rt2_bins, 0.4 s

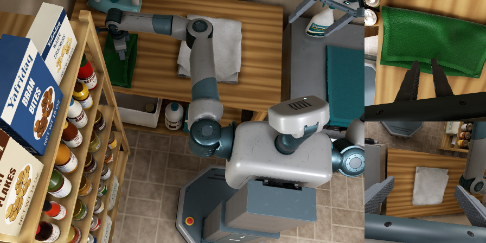R 438 -44 1455, 0 31 -95, 0 95 31, 128. L 536 638 953, 1 0 -100, 94 35 1, 24. Camera -327 325 2403, 37 0 -93, 12 -99 5

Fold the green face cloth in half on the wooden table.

0 128 128 128 128 128 128 0 76 111 107 129 128 180 207
